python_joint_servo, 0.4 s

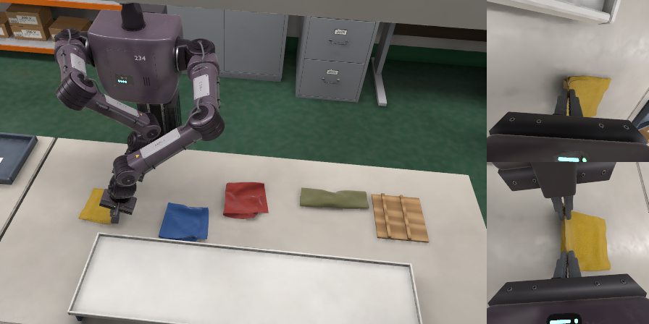R joints 99 -21 -133 106 -76 -18 33, 369 -34 837, 49 -30 -82, 1 -94 34, 3. L joints 85 15 -112 81 -51 15 -23, 462 -34 835, -15 -34 -93, 2 -94 35, 4. Torso joints 752. Base. Camera 1401 468 2130, -69 -4 -72, -9 100 3
right.servo_j([1.719, -0.359, -2.322, 1.858, -1.329, -0.321, 0.574])
right.gripper.move(0.003)
left.servo_j([1.476, 0.270, -1.951, 1.411, -0.892, 0.254, -0.397])
left.gripper.move(0.004)
torso.move(0.752)
base.move(0.000, 0.000, 0.000)

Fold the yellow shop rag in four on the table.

right.servo_j([1.683, -0.359, -2.311, 1.825, -1.350, -0.336, 0.558])
right.gripper.move(0.000)
left.servo_j([1.491, 0.278, -1.989, 1.421, -0.857, 0.266, -0.389])
torso.move(0.750)
